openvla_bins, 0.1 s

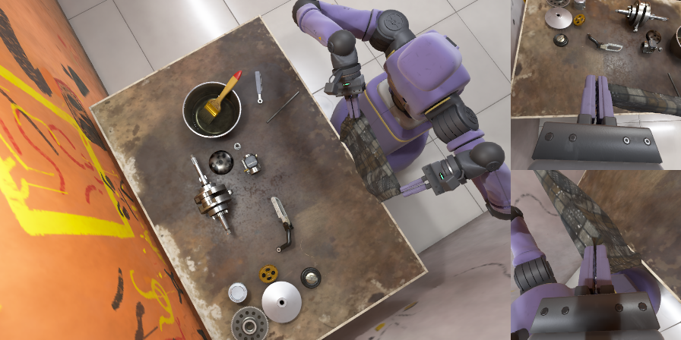R 258 -148 982, 27 89 37, -84 3 54, 2. L 356 48 889, -78 43 46, -42 -90 13, 2. Camera 1185, -1 -18 -98

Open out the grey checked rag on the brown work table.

131 127 128 130 120 132 11 133 128 134 133 140 121 18
